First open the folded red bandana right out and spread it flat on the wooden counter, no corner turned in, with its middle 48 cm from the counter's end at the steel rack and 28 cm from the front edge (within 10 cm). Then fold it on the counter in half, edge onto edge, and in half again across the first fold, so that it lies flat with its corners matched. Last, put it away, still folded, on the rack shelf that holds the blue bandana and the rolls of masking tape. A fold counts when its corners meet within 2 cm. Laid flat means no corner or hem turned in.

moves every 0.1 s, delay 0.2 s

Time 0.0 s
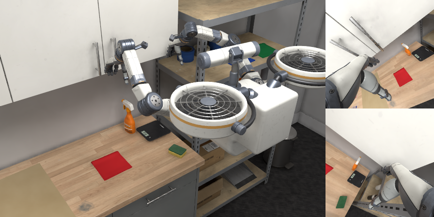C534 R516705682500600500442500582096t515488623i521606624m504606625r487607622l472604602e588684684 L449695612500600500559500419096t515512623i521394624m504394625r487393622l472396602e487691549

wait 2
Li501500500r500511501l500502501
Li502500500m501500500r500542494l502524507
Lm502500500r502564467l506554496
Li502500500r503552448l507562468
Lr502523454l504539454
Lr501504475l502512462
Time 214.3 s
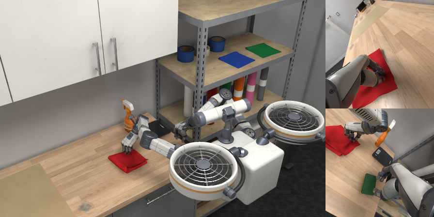C534 R525821658500600500435500576027t515526624i524568625m506568625r490541566l479539560e587769689 L446849662499600500577500563000t515461625i524449626m507449626r490460565l479461559e480788613

Lr500500497l501499498
Ll501499498
Lr500500497l501499498
Lr500499497l500500498
Ll500500498
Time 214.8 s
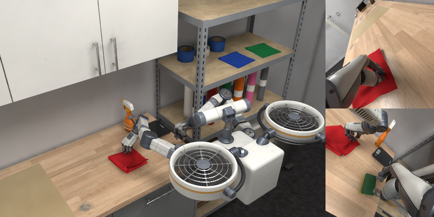C534 R525821658500600500435500576027t515526624i524568625m506568625r490541566l479539560e587769689 L446849662499600500577500563000t515460625i524449626m507449626r490460560l479460555e480788613

Lr500499497l500500498
L500502500l500499498
L500500500r500499498
L500497500r500499499l500499499
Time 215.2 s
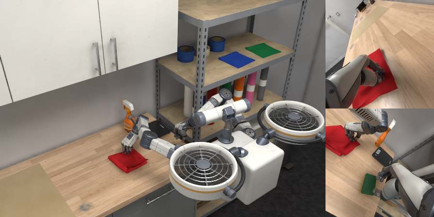C534 R525821658500600500435500576027t515526624i524568625m506568625r490541566l479539560e587769689 L446849662499600500577500563000t515460625i524449626m507449626r490459557l479459552e480788613

L500493500r500498499
L500490500
L500491500
L500493500
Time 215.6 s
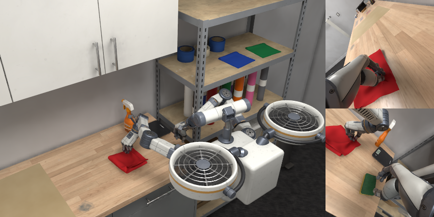C534 R525821658500600500435500576027t515526624i524568625m506568625r490541566l479539560e587769689 L446847662500600500577500563000t515460625i524450626m507449626r490457556l478458551e481786612

hold
hold
hold
L500500500
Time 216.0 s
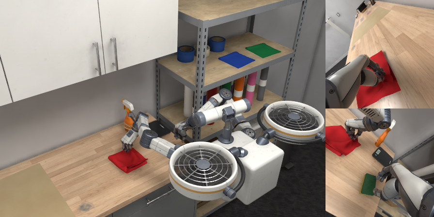C534 R525821658500600500435500576027t515526624i524568625m506568625r490541566l479539560e587769689 L446845662500600500577500563000t515460625i524450626m507449626r490457556l478458551e481786612

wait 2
L501500501t502485494i498505498m499506496r499500501l500500501
L502501502t501499498i500491501m499495499r500503503l501501504
L503501502t500513499i500484500m499483500r500503506l501502507
Lt500517500i500484500m499482500r500501505l500501504
L502499501t499517501i499486500r500500504
L502498501i499493500r500500502l500500502
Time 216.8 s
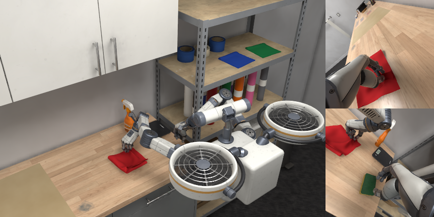C534 R525821658500600500435500576027t515526624i524568625m506568625r490541566l479539560e587769689 L447845663500600500577500563018t515468624i524437626m506435626r490460561l479460557e481786613

L502496502t500503500m500499500r500500502l500500502
L502494502r500500502
L501487501r500500502l500500501
L501480500r500500502
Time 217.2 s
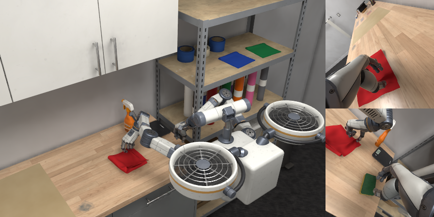C534 R525821658500600500435500576027t515526624i524568625m506568625r490541566l479539560e587769689 L448843663500600500577500563032t515477624i523430626m506430626r490460564l478460558e481785613

L498474493
L494470484l501501501
L486475472500501500500e491484472
L479486463500502500500
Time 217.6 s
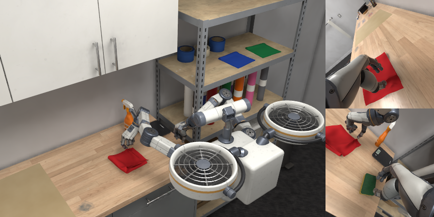C534 R525821658500600500435500576027t515526624i524568625m506568625r490541566l479539560e587769689 L447833660499600500577500563032t515477624i523430626m506430626r490460566l478460559e481780609

L479495465500502500500
L483499473500502500500
L490499484
hold
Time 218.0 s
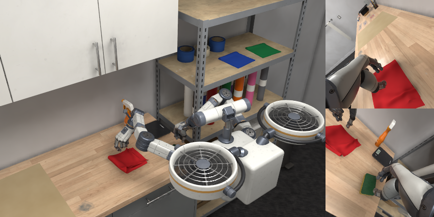C534 R525821658500600500435500576027t515526624i524568625m506568625r490541566l479539560e587769689 L438829646499600501579500561032t515477624i523430626m506430626r490460566l479461560e476778595

hold
hold
L506503507
L512505516500500499500
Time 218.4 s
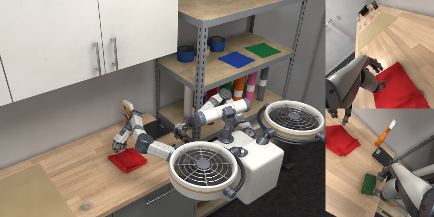C534 R525821658500600500435500576027t515526624i524568625m506568625r490541566l479539560e587769689 L438829645499600501579500561032t515477624i523430626m506430626r490460566l479461560e476778594

L518508526
L523510533501500499500e510501530
L525511535501500499500
L525511536501500499500
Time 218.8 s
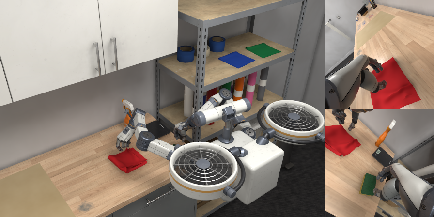C534 R525821658500600500435500576027t515526624i524568625m506568625r490541566l479539560e587769689 L445832655501600501579499561032t515477624i523430626m506430626r490460566l479461560e478779603

L525513535501500499500
L523517533501500499500
L516524524
L509529516
